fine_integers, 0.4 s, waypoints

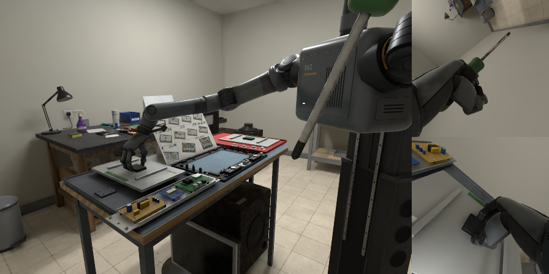R 707 -344 54, 0 0 -100, 76 65 0, 42, tips 16 18 124, 26 76 125, 6 76 125, -14 42 56. L 515 492 453, 88 45 -12, -44 89 13, 0, tips 23 -36 94, 25 -44 66, 6 -38 66, -13 -38 60. Base. Camera 579 581 370, -18 -96 -22, -98 18 -1
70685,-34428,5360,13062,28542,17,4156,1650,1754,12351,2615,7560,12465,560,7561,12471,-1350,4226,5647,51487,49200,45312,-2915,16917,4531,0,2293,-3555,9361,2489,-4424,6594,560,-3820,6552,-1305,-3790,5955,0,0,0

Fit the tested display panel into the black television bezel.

70102,-33517,8064,13060,28532,17,2680,2067,5391,11243,2422,5532,12000,560,5548,11817,-1338,4230,5638,51349,49247,45352,-2922,16923,4522,0,2267,-3610,9368,2478,-4513,6387,560,-3738,5956,-1329,-3784,5954,3,0,3
